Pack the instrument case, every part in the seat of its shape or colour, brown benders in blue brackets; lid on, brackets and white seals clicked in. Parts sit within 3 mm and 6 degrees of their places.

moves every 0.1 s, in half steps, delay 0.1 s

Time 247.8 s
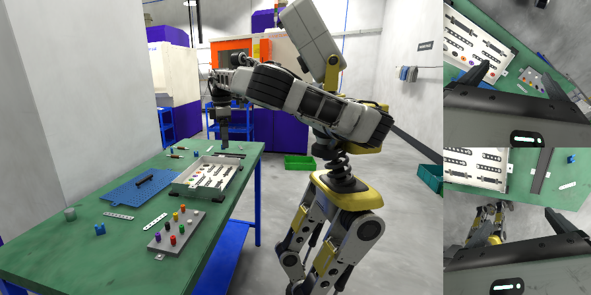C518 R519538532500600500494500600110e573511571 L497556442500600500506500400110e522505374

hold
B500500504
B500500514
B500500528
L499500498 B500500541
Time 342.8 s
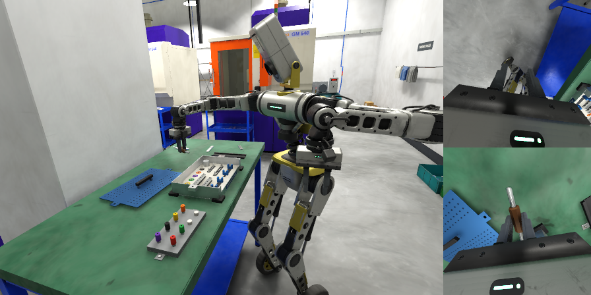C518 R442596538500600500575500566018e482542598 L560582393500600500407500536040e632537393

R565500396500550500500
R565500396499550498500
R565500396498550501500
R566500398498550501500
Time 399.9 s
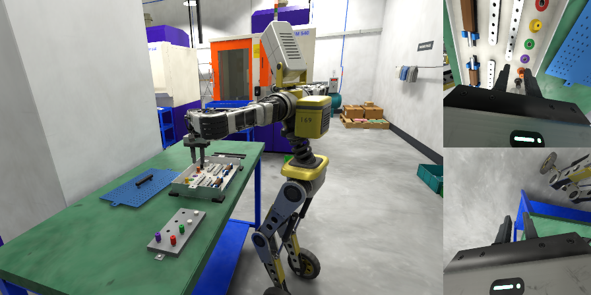C518 R587582635500600500508500400024e657534622 L467595488500600499406500534030e489536424

L494500367500500500500e609516434
L494500367e604520447
L492500368
L492500368
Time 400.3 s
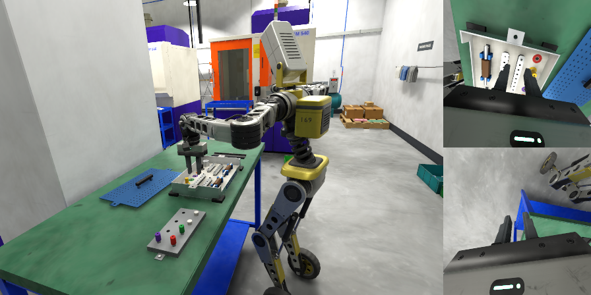C518 R587582635500600500508500400024e657534622 L465594459500600500406500533030e513539408

L494500367
L494500367e561506488
L494500367e548510493
L492502368500500500500
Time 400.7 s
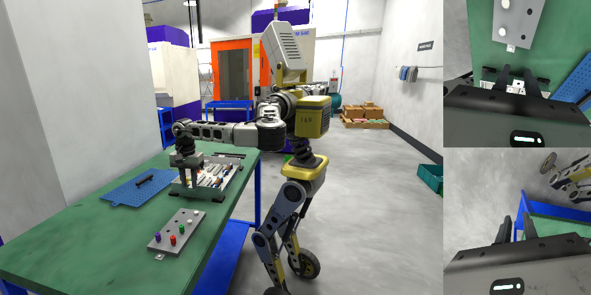C518 R587582635500600500508500400024e657534622 L464594430500600500406500533030e530540404

L492504368
L493508372
L493514382e492506500
L493528419e488512501
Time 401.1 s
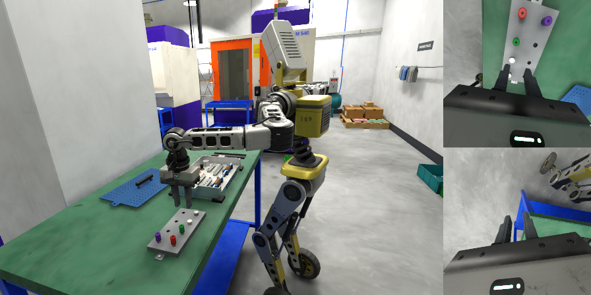C518 R587582635500600500508500400024e657533622 L462596401500600501406500533030e534540403

L495536458e490506501
L496524485e496504501
Le498502501
L498500501
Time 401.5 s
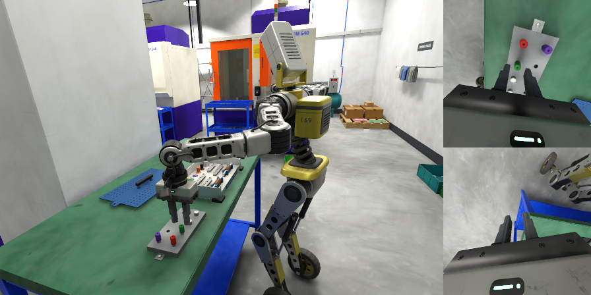C518 R587582635500600500508500400024e657535622 L462601392500600500406500533030e533542403

hold
L498502501
L498516501
L500530500
L500532500
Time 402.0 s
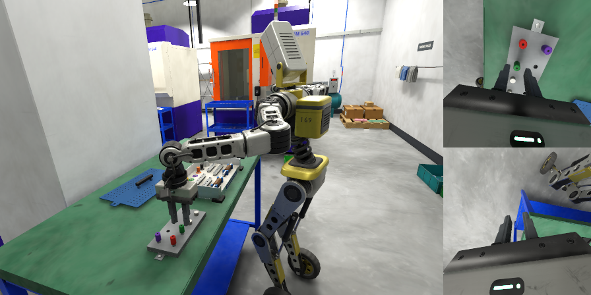C518 R587582635500600500508500400024e657534622 L462603392500600500406500533030e533542403

L498528501
L498516501
L500504500
hold
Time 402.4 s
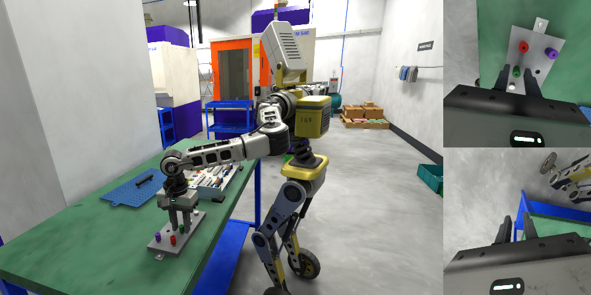C518 R587582635500600500508500400024e657534622 L461608392500600500406500533030e532543404

L502500499500500500470
hold
hold
hold
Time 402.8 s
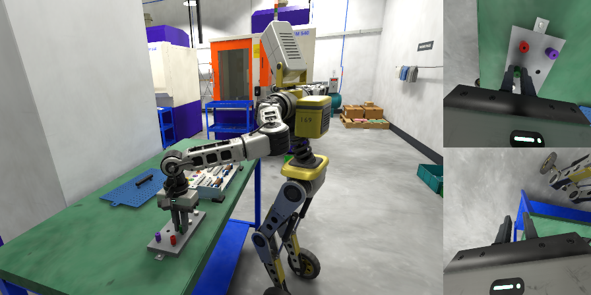C518 R587582635500600500508500400024e657534622 L462608392500600500406500533015e532543404

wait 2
L500480500
L500454506
L498430530501500502500
L498418554e508486498
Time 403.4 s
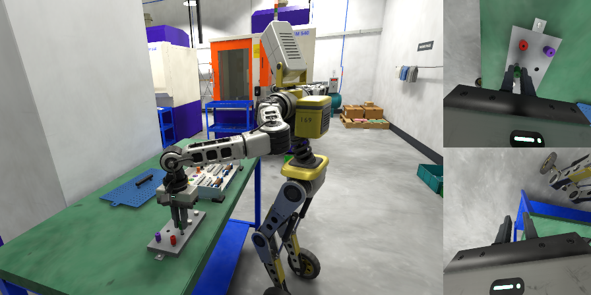C518 R587582635500600500508500400024e657534622 L462604393500600500406500533014e533542403

L497432588502500501500e502496499
L495456615503500503500
L495478628503500505500
L496492632503500503500
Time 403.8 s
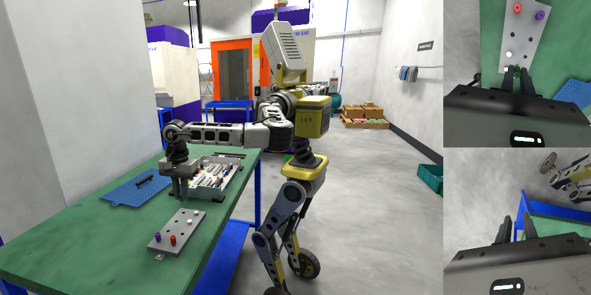C518 R587582635500600500508500400024e657534622 L461589411497600500406497533014e534540403

L494498634503500503500e460506506
L494502634503500505500
L494502634503500505500
L494502634503500503500
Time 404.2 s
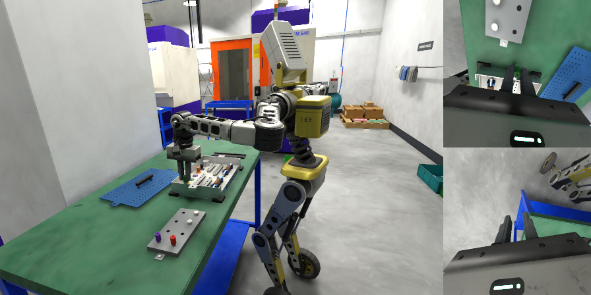C518 R587582635500600500508500400024e657534622 L460588440493600502406493533014e526540404

L494508634503500503500
L495518630503500505500
L496540617
L495558599503502503500
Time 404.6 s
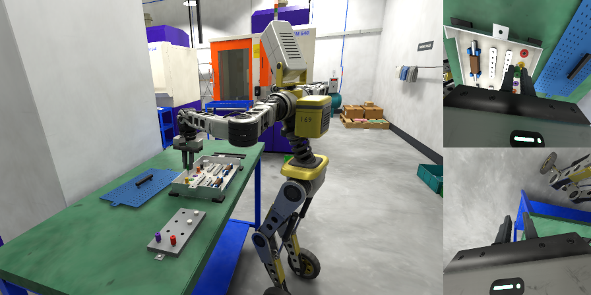C518 R587582635500600500508500400024e657534622 L459590469490599503406490533014e509537410

L497562559
L500554523502500501500
L499532504
hold
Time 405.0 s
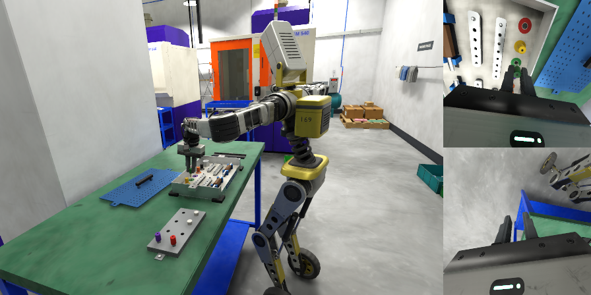C518 R587582635500600500508500400024e657534622 L458602483489599504407488533014e497537417

hold
hold
L500504500
L500506500
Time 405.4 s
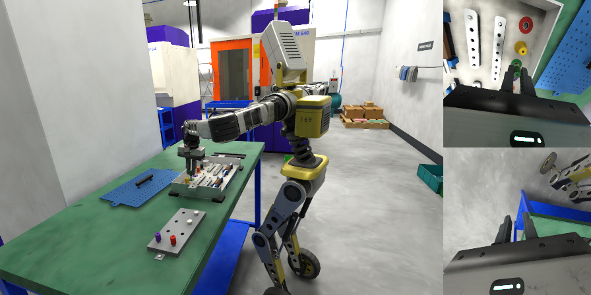C518 R587582635500600500508500400024e657534622 L458604483489599505407488533014e497537417

L500508500
L500506500
L502504499
hold
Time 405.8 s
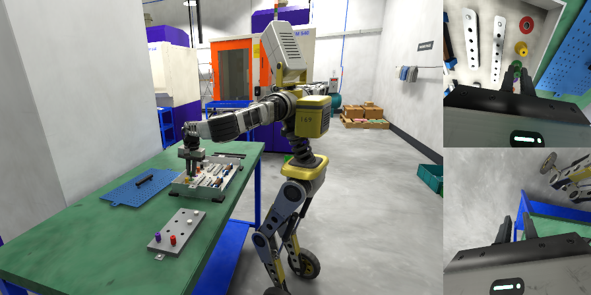C518 R587582635500600500508500400024e657534622 L458605483489599505407488533014e497537417

L500504500497500495500
L498506501494500487500
L496508501494500485500
L496510501496500486500
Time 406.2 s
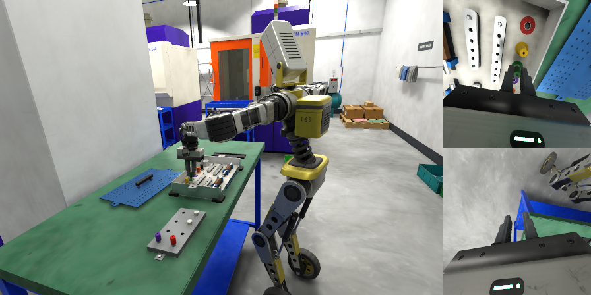C518 R587582635500600500508500400024e657534622 L458606483495600502406494534014e495537419

L498510501498500492500
L498510501
hold
hold
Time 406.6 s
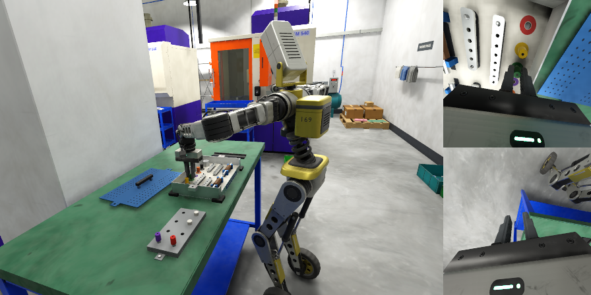C518 R587582635500600500508500400024e657534622 L458608483500600500406500534014e492537421

L500502500
hold
L500502500500500500514
L500502500500500500509
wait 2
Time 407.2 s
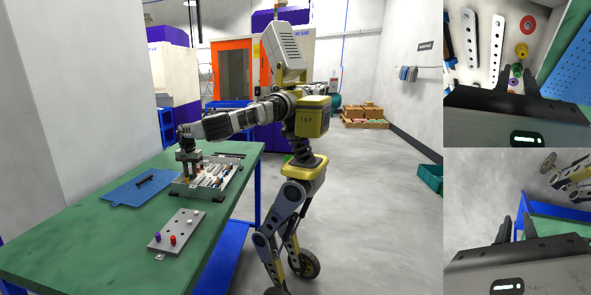C518 R587582635500600500508500400024e657534622 L458609483500600500406500534023e492537421

hold
hold
L499472496
L498442484500500500507
L493428452
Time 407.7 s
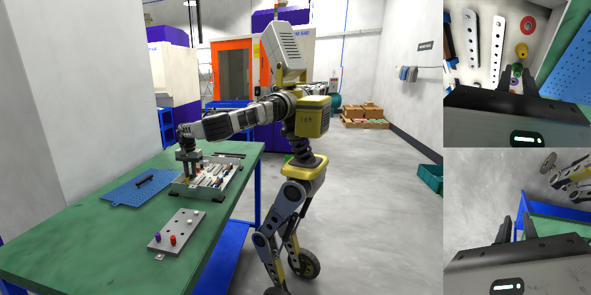C518 R587582635500600500508500400024e657534622 L458606483500600500406500534023e493537421

L490430418e558506460
L487450390e571516456
L485474376e572512460
L484490370e568510467
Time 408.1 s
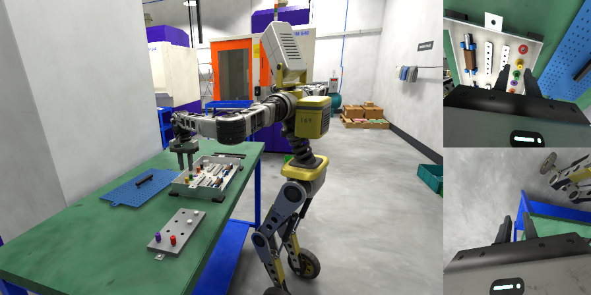C518 R587582635500600500508500400024e657535622 L456592466499600501406499534030e504538412

L484498370e556508477
L484502370e543508484
L484500370
L484500370
